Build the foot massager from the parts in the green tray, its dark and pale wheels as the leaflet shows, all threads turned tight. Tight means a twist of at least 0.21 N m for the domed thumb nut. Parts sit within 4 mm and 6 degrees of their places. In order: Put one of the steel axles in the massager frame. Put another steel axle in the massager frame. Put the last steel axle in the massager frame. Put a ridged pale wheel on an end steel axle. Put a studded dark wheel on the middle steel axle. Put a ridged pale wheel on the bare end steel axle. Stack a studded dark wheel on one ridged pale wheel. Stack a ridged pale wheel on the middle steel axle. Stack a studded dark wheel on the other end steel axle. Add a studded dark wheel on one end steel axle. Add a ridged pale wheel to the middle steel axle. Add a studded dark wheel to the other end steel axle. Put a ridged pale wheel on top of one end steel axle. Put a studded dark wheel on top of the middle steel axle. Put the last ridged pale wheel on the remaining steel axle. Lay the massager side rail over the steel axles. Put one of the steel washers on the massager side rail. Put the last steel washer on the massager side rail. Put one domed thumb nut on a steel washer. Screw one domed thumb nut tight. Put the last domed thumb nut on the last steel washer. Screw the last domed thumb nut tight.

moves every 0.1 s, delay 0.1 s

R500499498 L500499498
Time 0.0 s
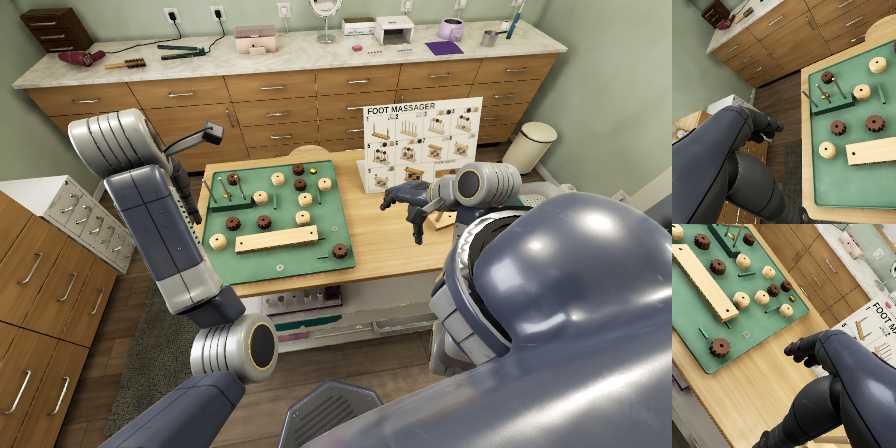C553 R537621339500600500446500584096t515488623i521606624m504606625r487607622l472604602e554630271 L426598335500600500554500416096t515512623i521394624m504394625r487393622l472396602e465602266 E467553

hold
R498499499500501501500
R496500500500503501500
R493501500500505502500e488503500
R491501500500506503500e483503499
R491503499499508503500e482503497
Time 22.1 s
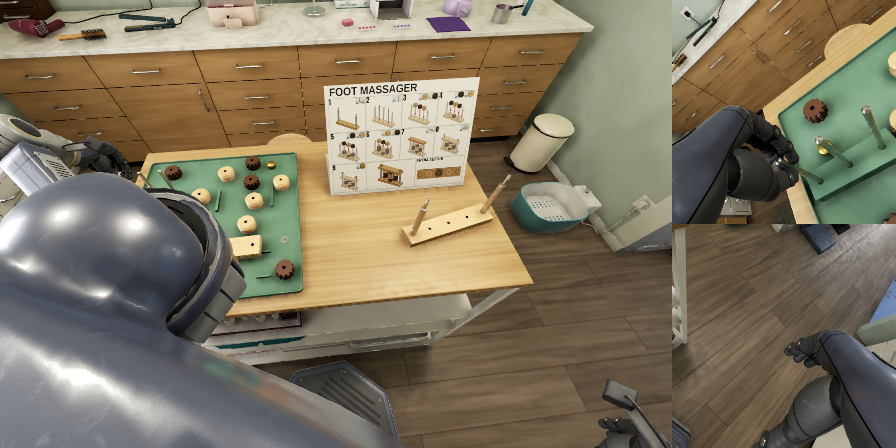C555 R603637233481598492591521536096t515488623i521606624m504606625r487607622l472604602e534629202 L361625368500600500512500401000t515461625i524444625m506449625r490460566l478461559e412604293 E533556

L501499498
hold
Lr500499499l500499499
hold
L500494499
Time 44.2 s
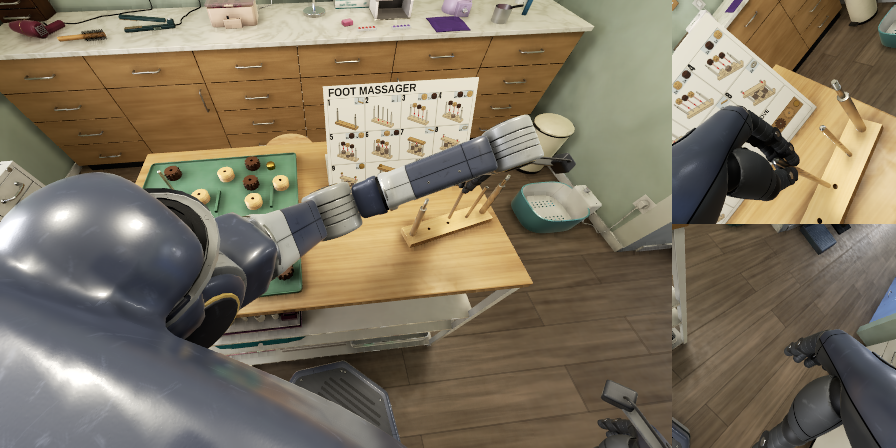C555 R602638233481598492591521536096t515488623i521606624m504606625r487607622l472604602e533628202 L577617354500600500475500403000t515460624i524447626m506445626r490459562l478460556e497596319 E533556

L502507497
L500507500
L498507502
L497507502
L498506500
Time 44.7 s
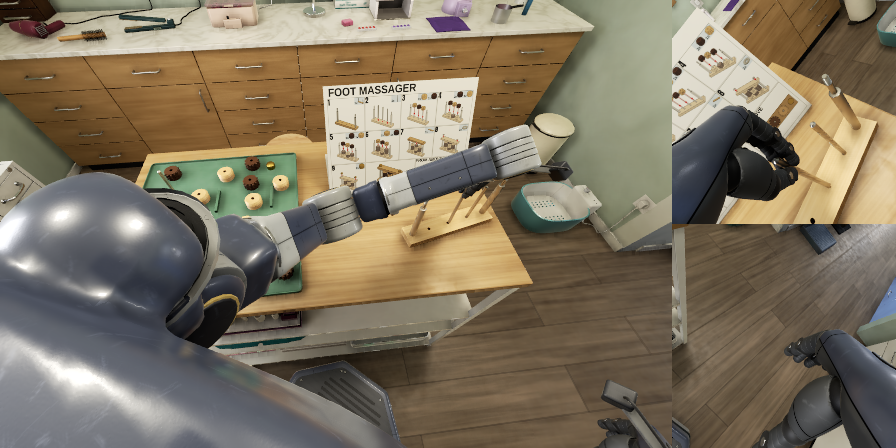C555 R602638233481598492591521536096t515488623i521606624m504606625r487607622l472604602e533628202 L578621353500600500475500403000t515460624i524447626m506445626r490459562l478460556e497598318 E533556

L499506498
L499507497
L499507497
hold
hold
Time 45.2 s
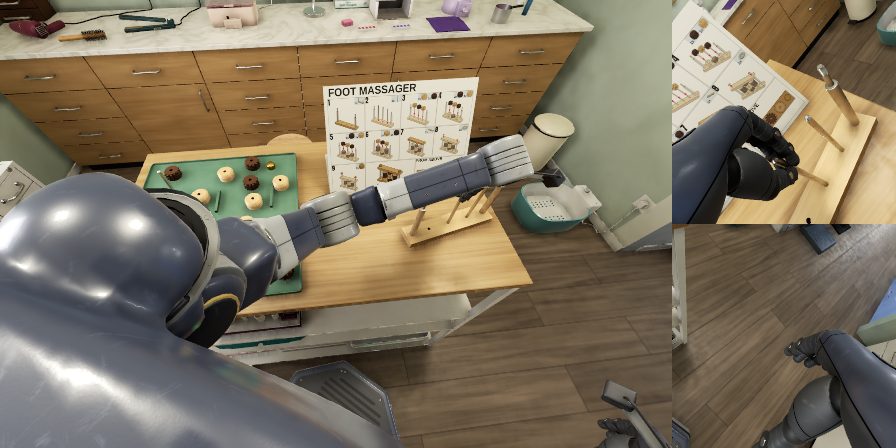C555 R602638233481598492591521536096t515488623i521606624m504606625r487607622l472604602e533628202 L578624353500600500475500403000t515459624i524447626m506445625r490459562l478460556e496599317 E533556

hold
Lt500498499i500500499m501500499
Lt500504500i500495500m501495500r500501501l500500501
Lt500511500i500490500m500490500r500500502l501501503
Lt500513500i501489500m500490500
Li500492500m500493500r500500502
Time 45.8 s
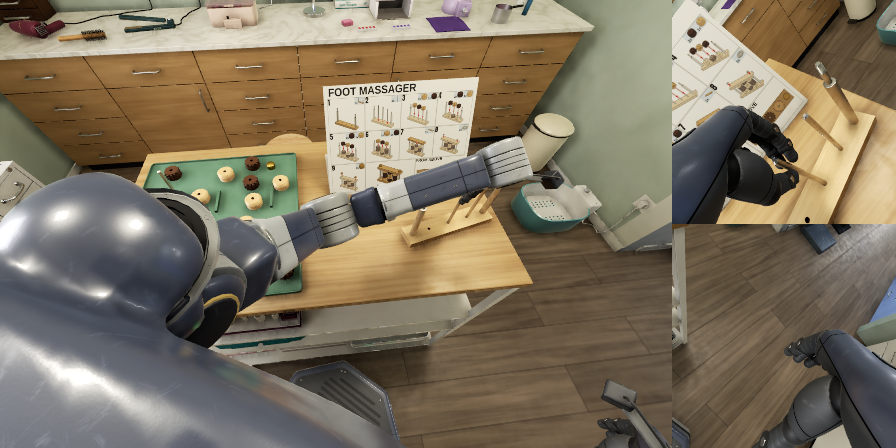C555 R602638233481598492591521536096t515488623i521606624m504606625r487607622l472604602e533628202 L578625353500600500475500403010t515465624i524440625m506439625r490459563l479461558e496600317 E533556

Ll500500501
Lr500501502l500500501
hold
L499496500
L499490500
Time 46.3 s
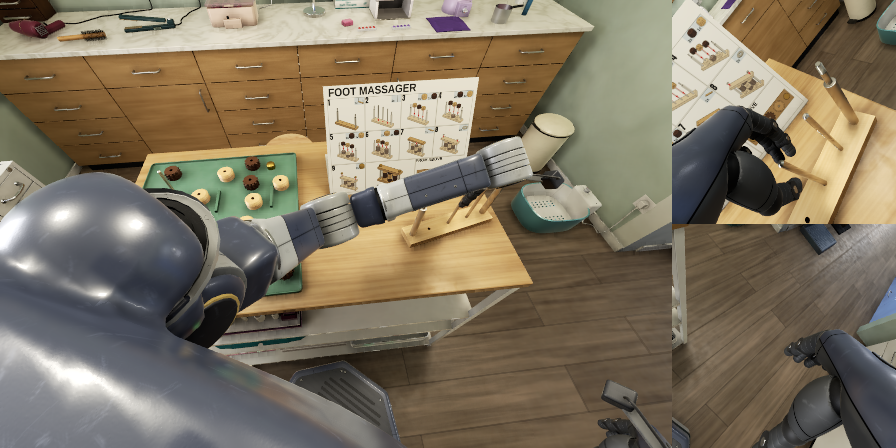C555 R602638233481598492591521536096t515488623i521606624m504606625r487607622l472604602e533628202 L578625353500600500475500403023t515472624i524434625m506434625r491460566l479461559e496600317 E533556

L494481500
L484473501
L471472504500498500500
L459476506500497500500e478503511
L451482506500497501500e471507509
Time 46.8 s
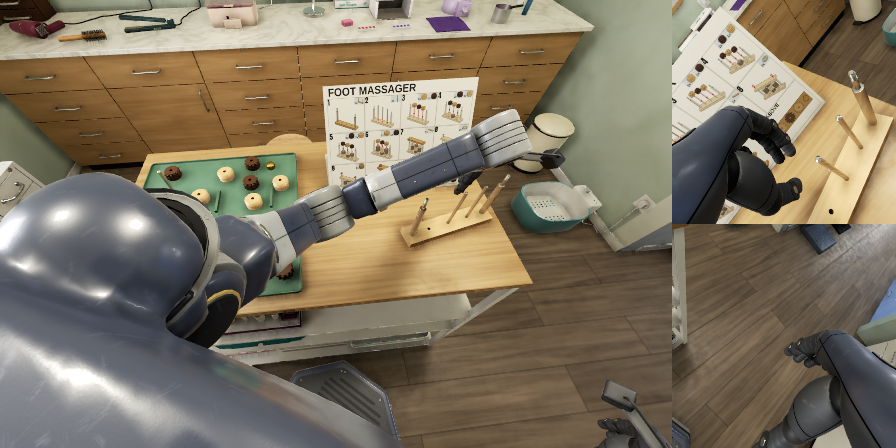C555 R602638233481598492591521536096t515488623i521606624m504606625r487607622l472604602e533628202 L569613354501600500476500403023t515472624i524434625m506434625r491460566l479461560e494598320 E533556

L447488507500497501500e468511505
L446492507500497500500e467513502
L446494506499497500500e467513499
L447496506499497501500e468512497
L447497506500497501500
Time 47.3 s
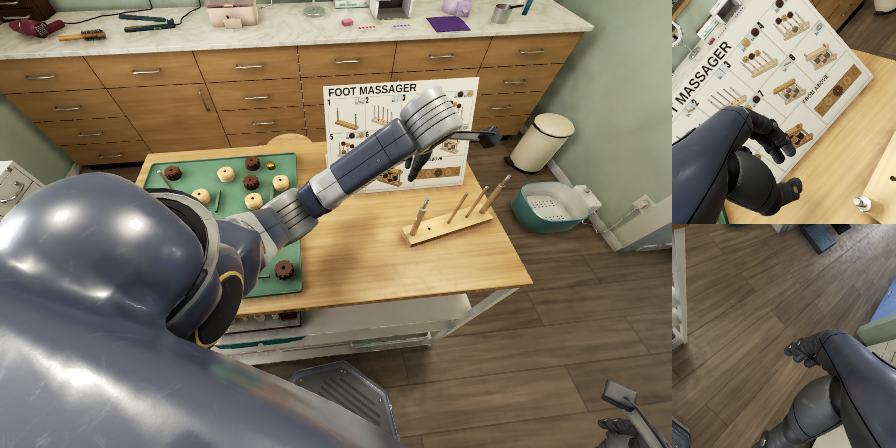C555 R602638233481598492591521536096t515488623i521606624m504606625r487607622l472604602e533629202 L540608358501600500482501402023t515472624i524434625m506434625r491460566l479461560e476605322 E533556

L447498506500497501500
L446498506500497501500
L447498506500497500500
L447498506500497500500
L447499506499497501500e472507488
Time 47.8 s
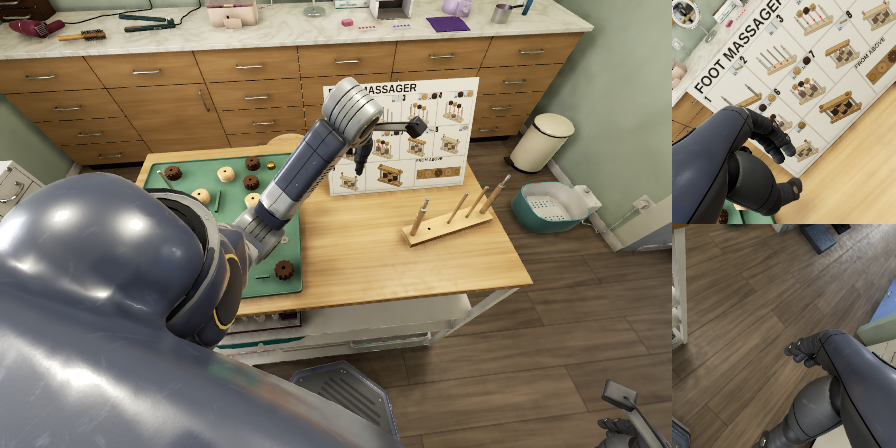C555 R602638233481598492591521536096t515488623i521606624m504606625r487607622l472604602e533628202 L513607362501600501487501401023t515472624i524434625m506434625r491460566l479461560e459612316 E533556

L447499506499497501500e473506487
L447499506500497500500e476506485
L448499505500497500500
L448499505500497501500
L448499505500497501500
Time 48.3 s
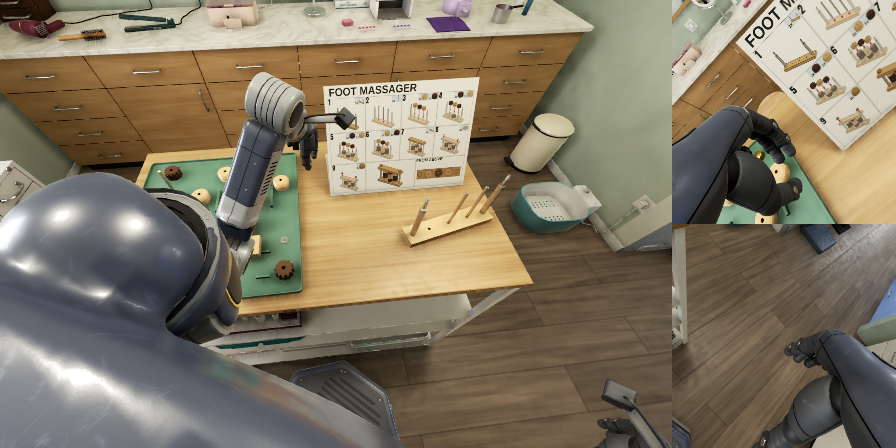C555 R603638233481598492591521536096t515488623i521606624m504606625r487607622l472604602e533628202 L484606365501600500493500400023t515472624i524434625m506434625r491460566l479461560e445616308 E533556

L447499505500497500500
L447500505500497500500
L447500504500497500500e483500488
L448500503500497500500e483498490
L448500503501497501500e485498491
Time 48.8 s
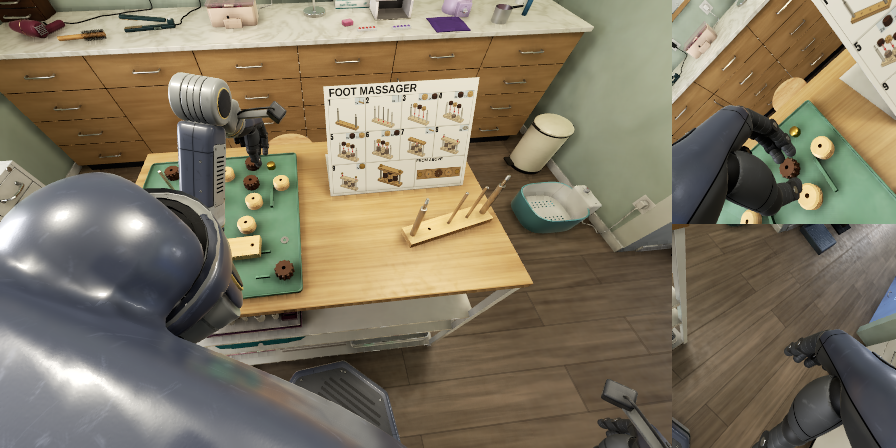C555 R603638233481598492591521536096t515488623i521606624m504606625r487607622l472604602e534629202 L451607369501600500499500400023t515472624i524434625m506434625r491460566l479461560e437617300 E533556

L448500503501497501500
L447500502500497500500
L447501502500497500500
L447502501500497500500
L447502500500497501500
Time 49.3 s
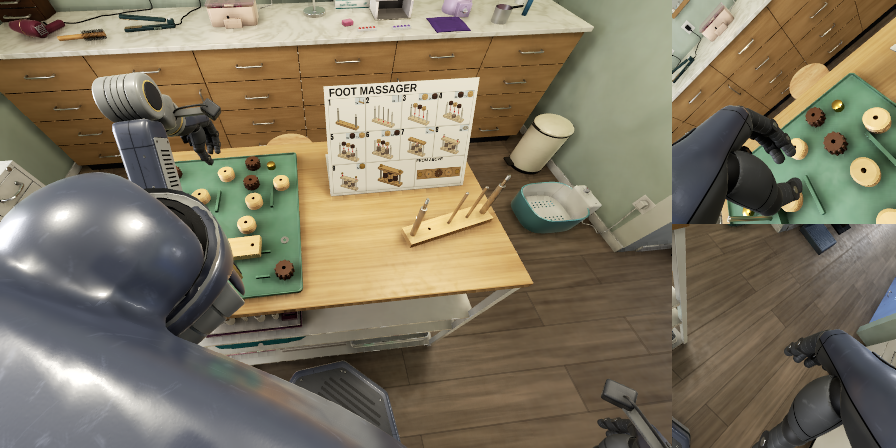C555 R603638233481598492591521536096t515488623i521606624m504606625r487607622l472604602e534628202 L425607370501600500504500400023t515472624i524434625m506434625r491460566l479461560e429615297 E533556

L448504499501497501500
L448505499501497500500e484492494
L451508498500497500500
L455511498500497501500
L464510498501497501500
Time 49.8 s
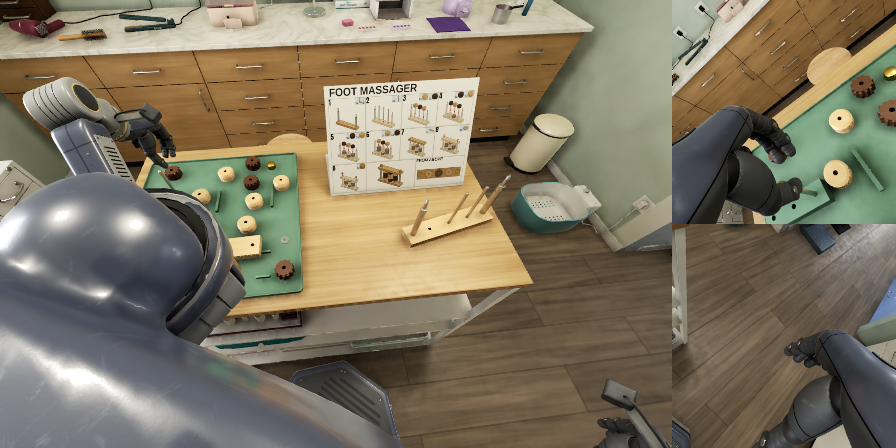C555 R603638234481598492591521536096t515488623i521606624m504606625r487607622l472604602e534629202 L393611371501600500510500400023t515472624i524434625m506434625r491460566l479461560e420611295 E533556

L477508498
L488504498
hold
hold
hold
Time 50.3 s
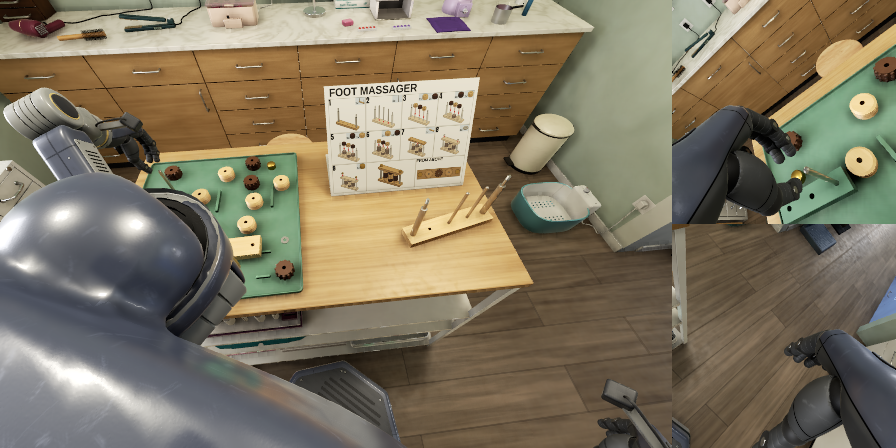C555 R603638233481598492591521536096t515488623i521606624m504606625r487607622l472604602e534629202 L384615371500600500512500401023t515472624i524434625m506434625r491460566l479461560e418609294 E533556

hold
hold
L501499498
L502499498
L502499498
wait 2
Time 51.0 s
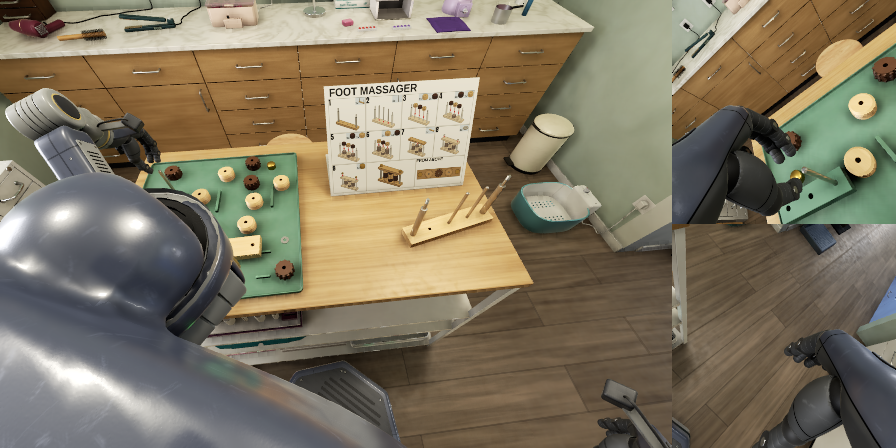C555 R603638233481598492591521536096t515488623i521606624m504606625r487607622l472604602e534629202 L384615370500600500512500401023t515472624i524434625m506434625r491460566l479461560e418610293 E533556

L503502499
L505506499
L506510499
L505513499
L502514499
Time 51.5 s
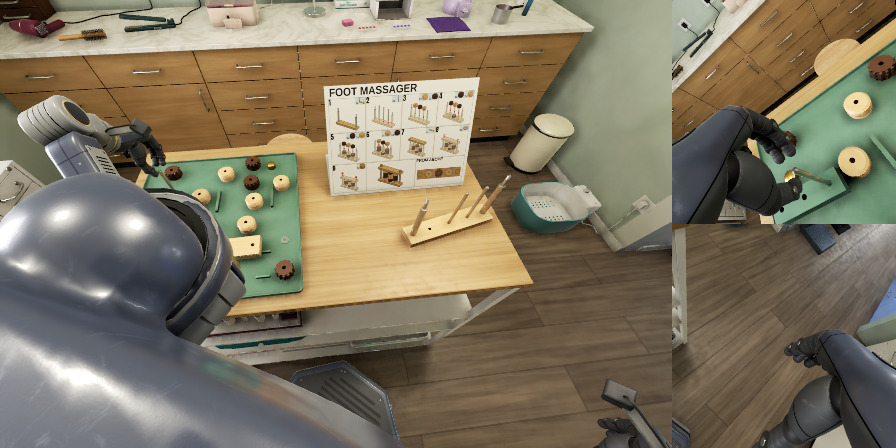C555 R603638233481598492591521536096t515488623i521606624m504606625r487607622l472604602e534629202 L386617370500600500512500401023t515472624i524434625m506434625r491460566l479461560e420611293 E533556

L501514498
L500512498
L500508499
L500504499
hold
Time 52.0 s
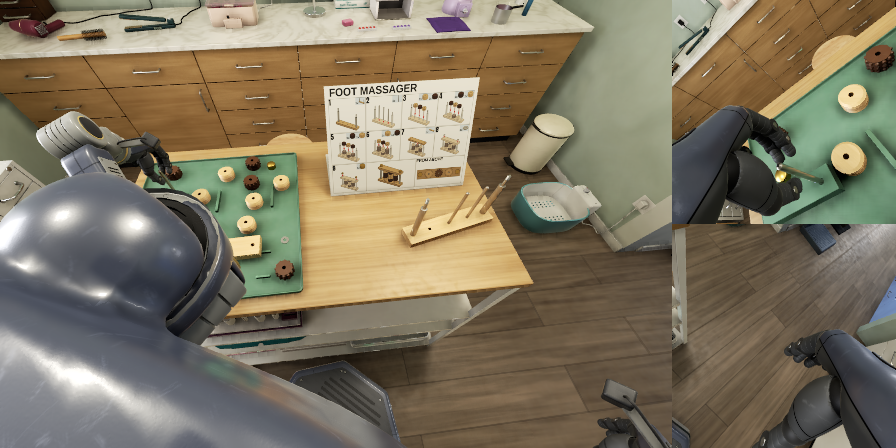C555 R603638233481598492591521536096t515488623i521606624m504606625r487607622l472604602e534629202 L386625371500600500512500401023t515472624i524434625m506434625r491460566l479461560e423614291 E533556

hold
L501498498t500497500i500504500m500504500
Lt500496500i500505500m500505500
Lt500496500
Lt500497500i500505500m500505500
Lt499497500i500505500m500505500
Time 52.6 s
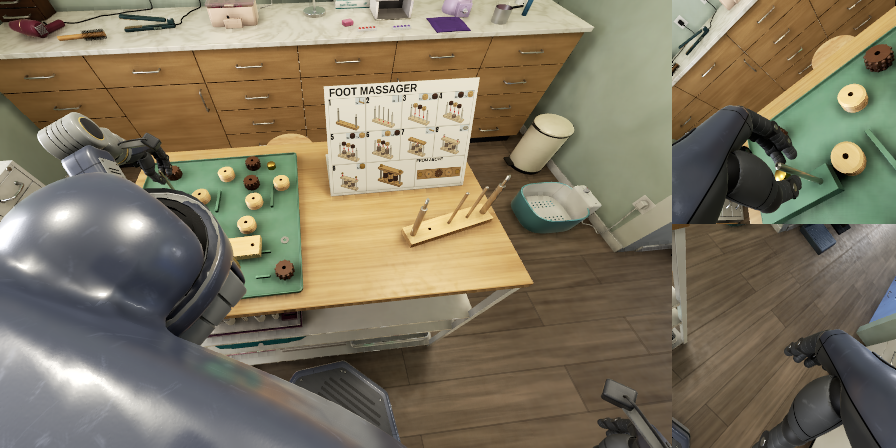C555 R603638233481598492591521536096t515488623i521606624m504606625r487607622l472604602e534629202 L386625370500600500512500401015t516469624i524439625m506439625r491460566l479461560e423615291 E533556

Lt499497500i500505500m500505500
Lt500497500i500505500m500505500
Lt500496500i500505500m500505500
Lt500496500i500505500m500505500
Lt500496500
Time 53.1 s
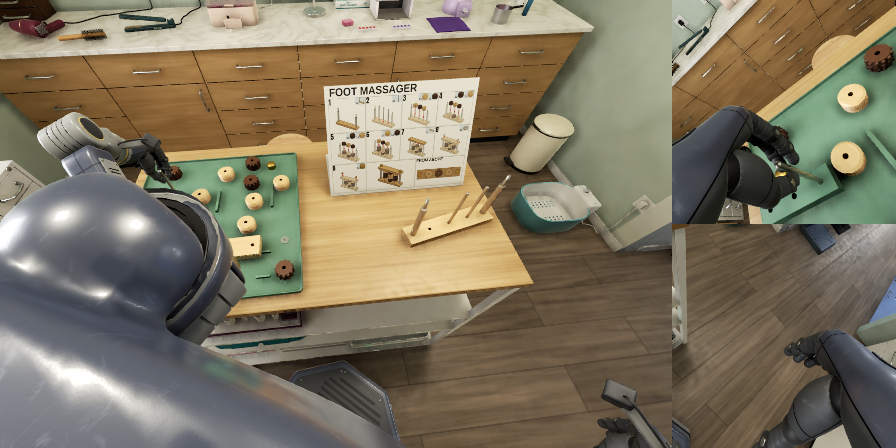C555 R603638233481598492591521536096t515488623i521606624m504606625r487607622l472604602e534629202 L386625370500600500512500401003t515465624i524446626m506446625r491460566l479461560e423615291 E533556

Lt500499500m500501500
Lt500497499i499502499m500501499r499500498l500500499
Lt500495499i499503499m500503499l500500498
Lr500500497
Ll500500498
hold
Li499503499r500499498l500499498
L500498499
L500493499
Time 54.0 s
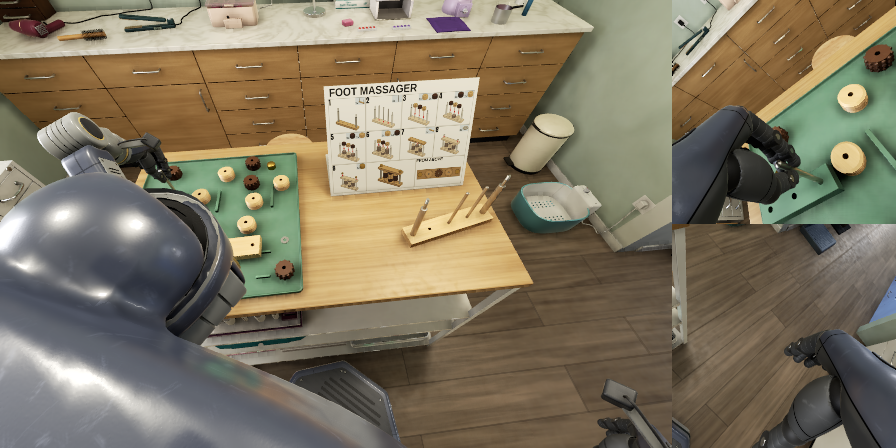C555 R603638234481598492591521536096t515488623i521606624m504606625r487607622l472604602e534629202 L386625370500600500512500401000t515463625i524448626m507449626r490460563l479461557e423615291 E533556

L501487499
L502480499
L506475498
L517476499e495495504
L530480500
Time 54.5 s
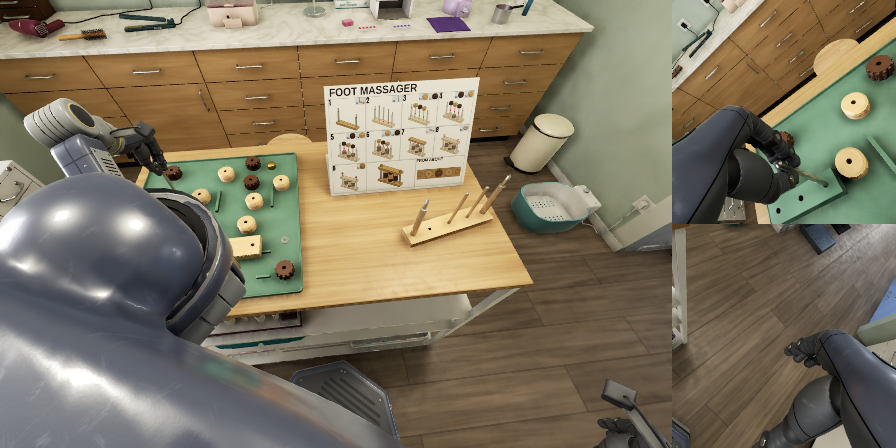C555 R603638233481598492591521536096t515488623i521606624m504606625r487607622l472604602e534629202 L388617370500600501512501401000t515463625i524449626m507449626r490459561l478460556e421612293 E533556

L541485500500501500500
L549488500
L551491500
L551494499499501499500
L551496499499502499500
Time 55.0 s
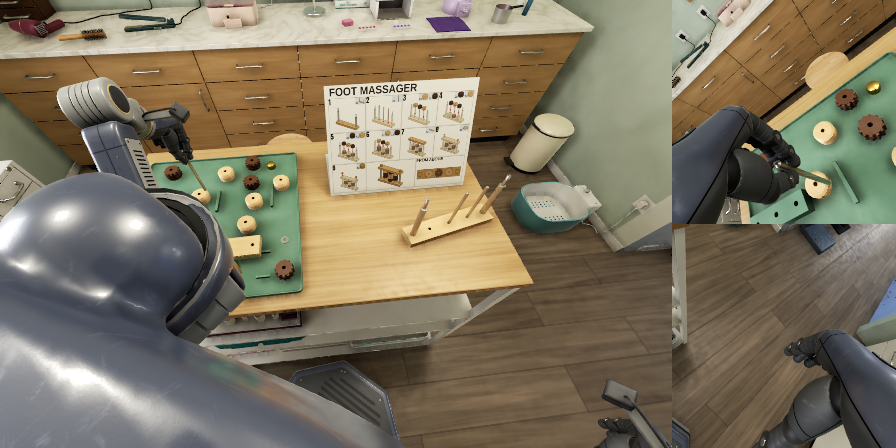C555 R603637233481598492591521536096t515488623i521606624m504606625r487607622l472604602e534629202 L410609371499600501511501401000t515463625i524449626m507449626r490459561l478460556e426614295 E533556

L552497498
L552497498500501500500e513504504
L551498497500501500500e512503505
L551498497500501500500e513503507
L552499497e514502509
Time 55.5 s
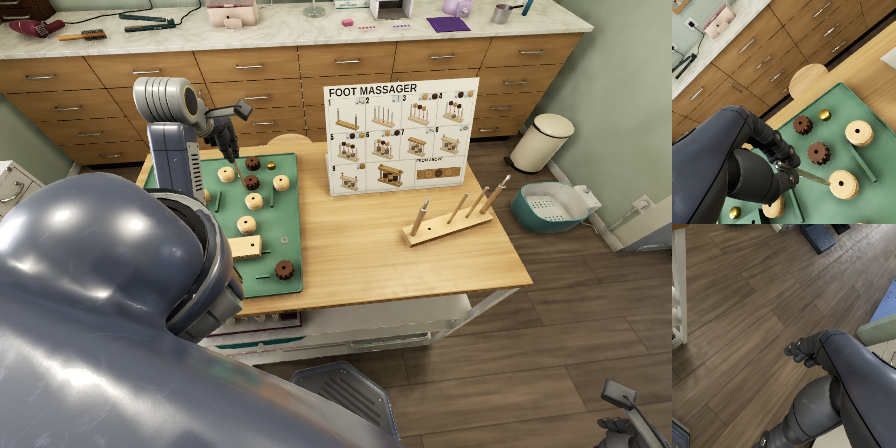C555 R603638233481598492591521536096t515488623i521606624m504606625r487607622l472604602e534628202 L439608371500600500509500400000t515463625i524449626m507449626r490459561l478460556e434617298 E533556

L552499497500501499500e514500510
L551499496500502499500
L551499495
L551499496500501500500
L551500496500501500500
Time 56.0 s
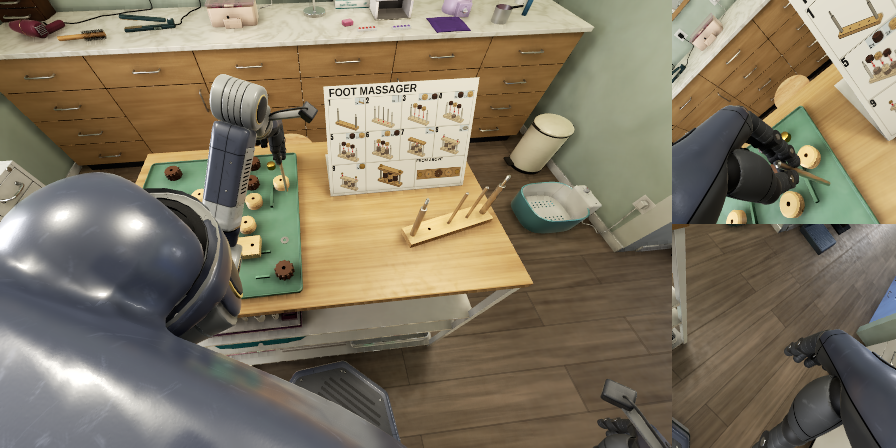C555 R603638233481598492591521536096t515488623i521606624m504606625r487607622l472604602e533628202 L468608370500600500506500400000t515463625i524449626m507449626r490459561l478460556e442617304 E533556

L551500495500501500500
L551499494500501500500e519492518
L551499494500501500500e520491518
L551499494500502499500e524491516
L551499493e526490515
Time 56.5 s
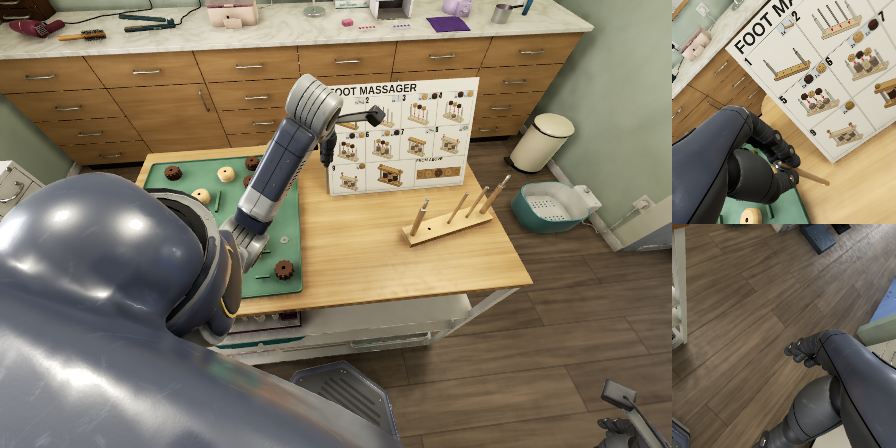C555 R602638233481598492591521536096t515488623i521606624m504606625r487607622l472604602e533628202 L497608368500600500505500400000t515463625i524449626m507449626r490459561l478460556e453614313 E533556

L550499492
L550499492500501500500
L550499490
L550499488501501500500
L549499487501502499500
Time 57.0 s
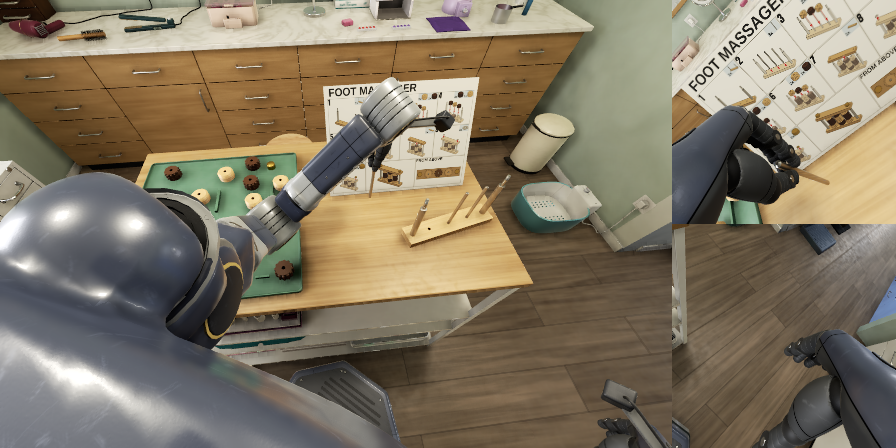C555 R602638233481598492591521536096t515488623i521606624m504606625r487607622l472604602e533628202 L525608364500600499503499400000t515463625i524449626m507449626r490459561l478460556e469608320 E533556

L548499485e532486504
L547501482
L545504479500501500500
L539511478
L531516479500501499500
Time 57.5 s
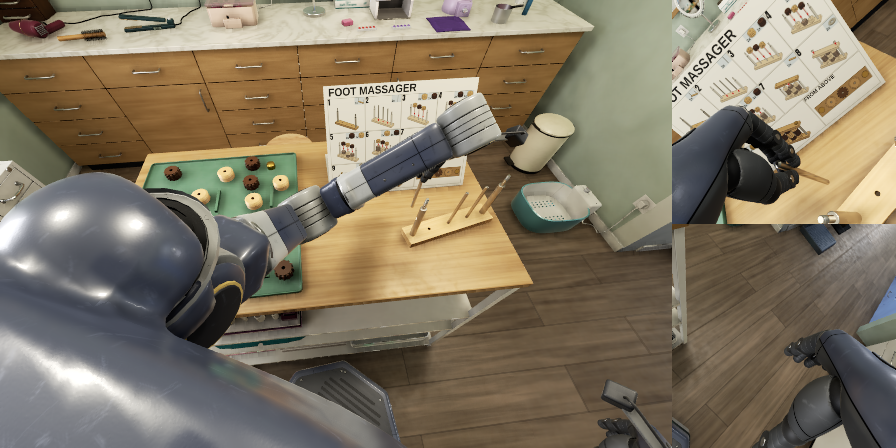C555 R602638233481598492591521536096t515488623i521606624m504606625r487607622l472604602e533628202 L552610355500600500501500400000t515463625i524449626m507449626r490459561l478460556e488601321 E533556

L519515484
L509510491
L503505496
L500501498500501500500
hold
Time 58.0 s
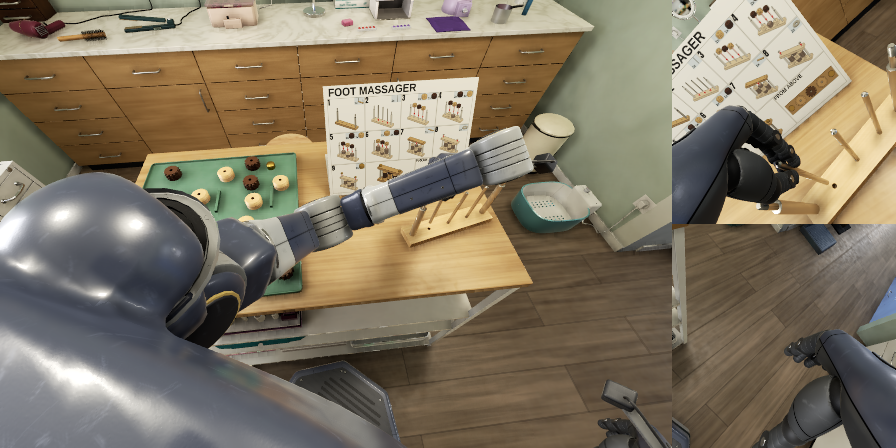C555 R602638233481598492591521536096t515488623i521606624m504606625r487607622l472604602e533628202 L563616348500600500500500400000t515463625i524449626m507449626r490459561l478460556e493602317 E533556

hold
hold
hold
L498500500
L497500500
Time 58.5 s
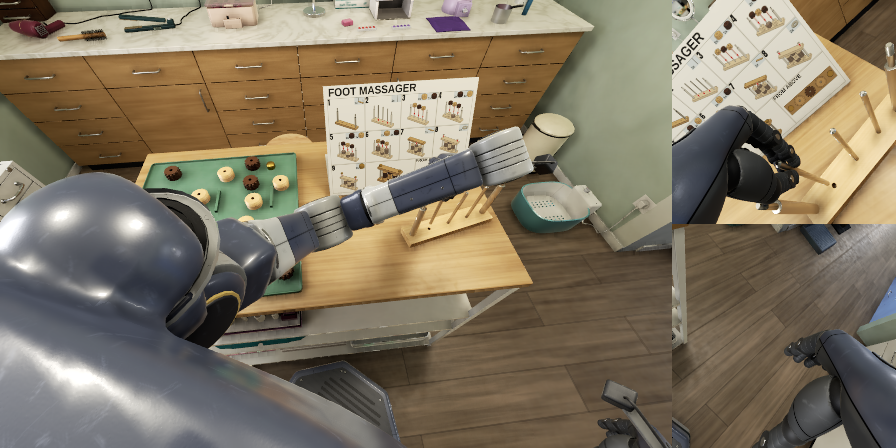C555 R602638233481598492591521536096t515488623i521606624m504606625r487607622l472604602e533628202 L563616348500600500499500400000t515463625i524449626m507449626r490459561l478460556e493602317 E533556

hold
hold
hold
L502503497
L504507495
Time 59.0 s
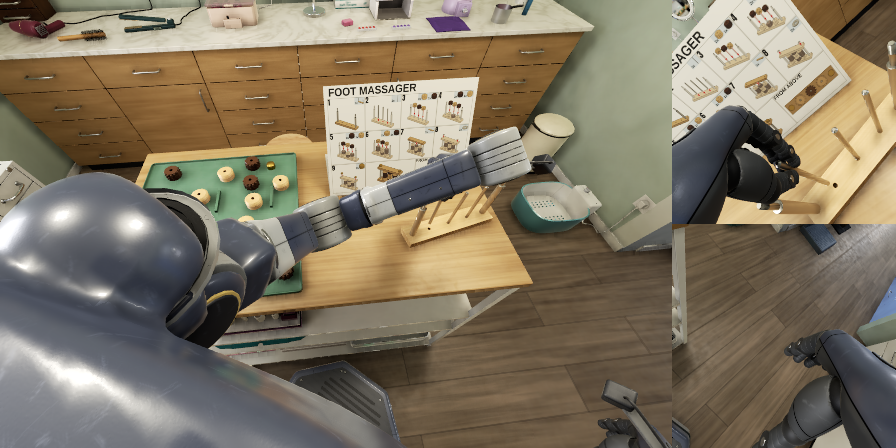C555 R602638233481598492591521536096t515488623i521606624m504606625r487607622l472604602e533628202 L562616348500600500499500400000t515463625i524449626m507449626r490459561l478460556e493603317 E533556

L503508497
L500507499
L498506501
L497506502
L497507501
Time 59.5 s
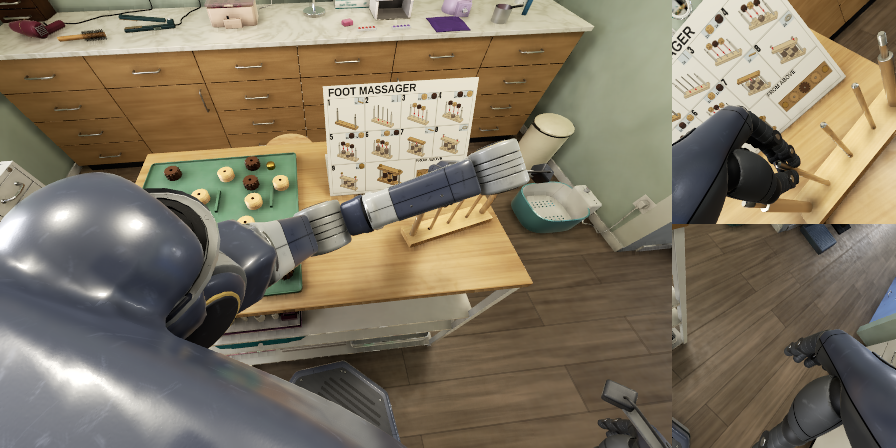C555 R602638233481598492591521536096t515488623i521606624m504606625r487607622l472604602e533628202 L563621347500600500499500400000t515463625i524449626m507449626r490459561l478460556e493604315 E533556

L498507499e497501501
L499509498
L500509499
L500506499
hold
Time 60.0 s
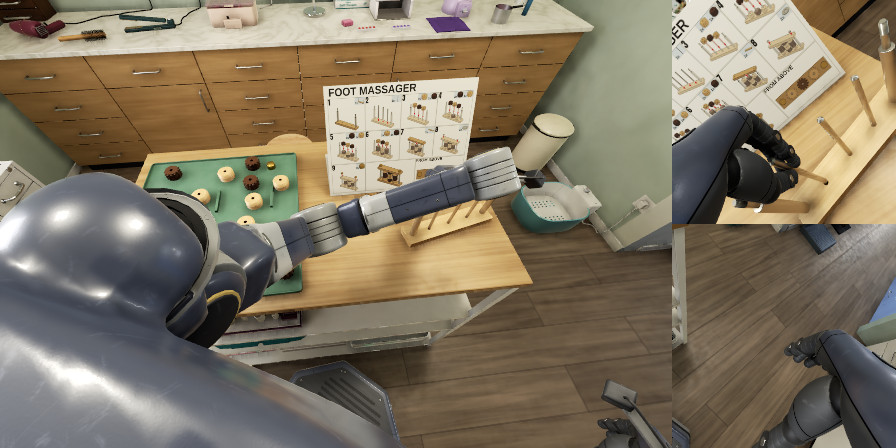C555 R602638233481598493591521536096t515488623i521606624m504606625r487607622l472604602e533628202 L563624348500600500499500400000t514462625i524449626m506451625r490459561l478460556e491605315 E533556

hold
L499500499
L499497499
L498497498
L498496498
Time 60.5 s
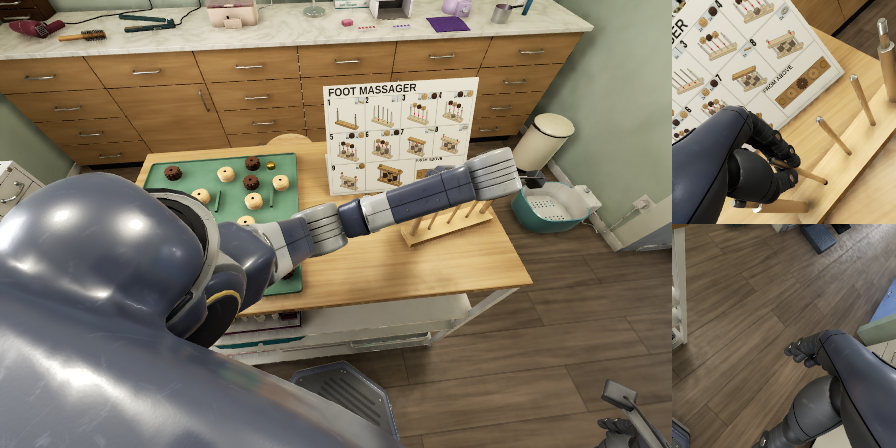C555 R602638233481598492591521536096t515488623i521606624m504606625r487607622l472604602e533628202 L563624348500600500499500400000t514462624i524449626m506451625r490459561l478460556e491605315 E533556

L499497498
hold
L499499499
hold
hold
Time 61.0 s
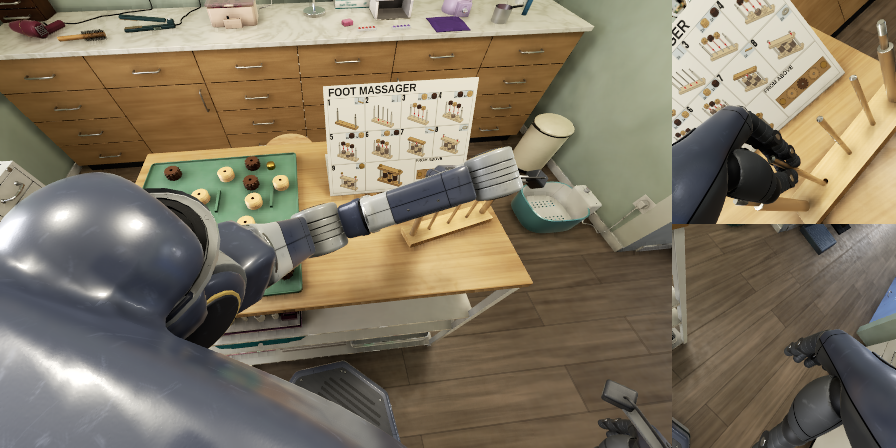C555 R602638233481598492591521536096t515488623i521606624m504606625r487607622l472604602e533628202 L563624347500600500499500400000t514462624i524449626m506451625r490459561l478460556e491605315 E533556

L501500501
L502500502
hold
L500499500
hold
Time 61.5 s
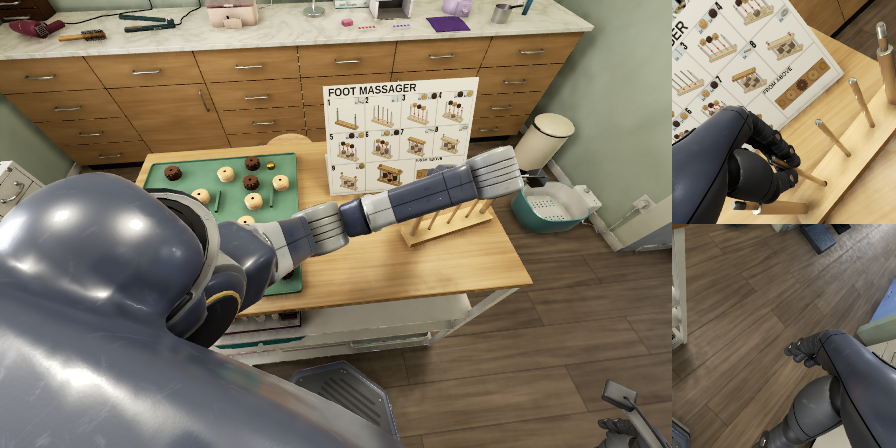C555 R602638233481598492591521536096t515488623i521606624m504606625r487607622l472604602e533628202 L564624348500600500499500400000t514462624i524449626m506451625r490459561l478460556e492605315 E533556

hold
L499502499
L498504499
L498505499
L498506499
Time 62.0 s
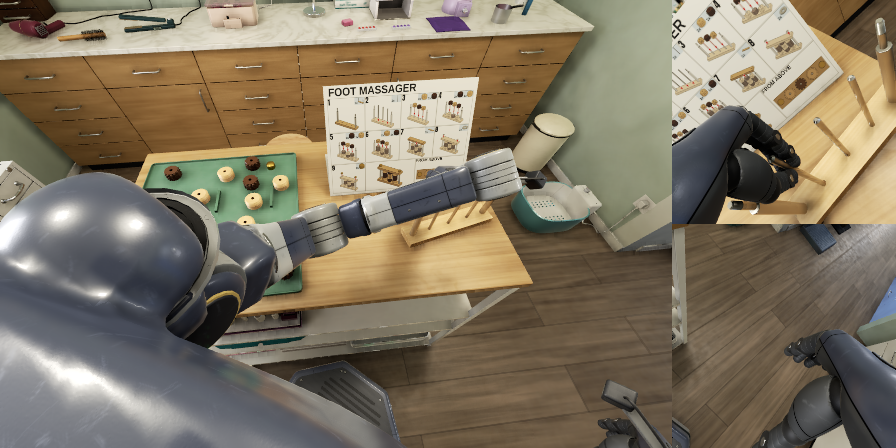C555 R602638233481598492591521536096t515488623i521606624m504606625r487607622l472604602e533628202 L564625348500600500499500400000t514462624i524449626m506451625r490459561l478460556e492605315 E533556

L498507499
L499506499
L499503499
hold
hold
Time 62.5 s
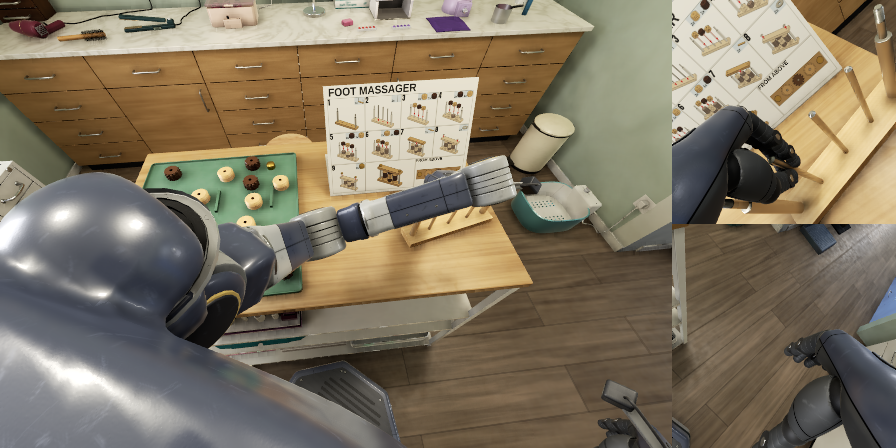C555 R602638233481598492591521536096t515488623i521606624m504606625r487607622l472604602e533628202 L564628348500600500499500400000t514462624i524449626m506451625r490459561l478460556e491607314 E533556

Lt501498499i499501499m500499500
Lt501503500i501494501m500492501r500500502l500500502
Lt501509500i500490500m501487501r500501503l501501503
Lt500510500i500491499m500487500
Li499490499m500489500r500500502l500501502
Li499494500m499494500r500500502
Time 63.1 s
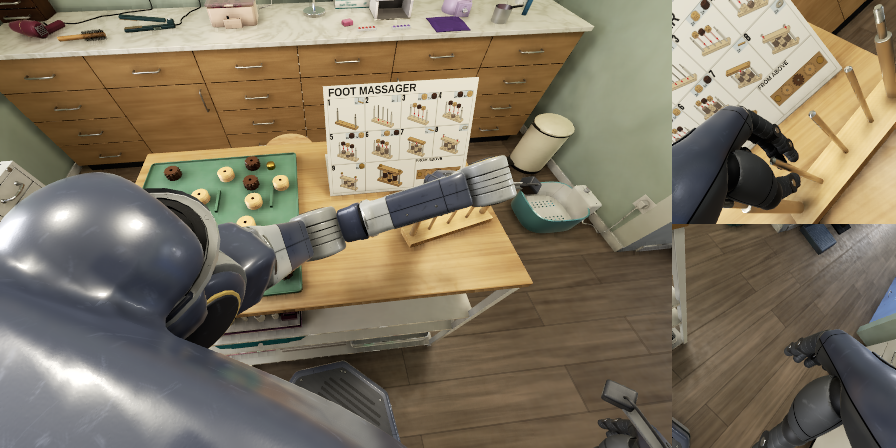C555 R602638233481598492591521536096t515488623i521606624m504606625r487607622l472604602e533628202 L564628348500600500499500400013t515469624i524440626m507440625r490460564l479461558e491607314 E533556

Ll500500501
hold
L499496499t500501500i500499500
L499490499
L499481500t500502500i500498500m500499500
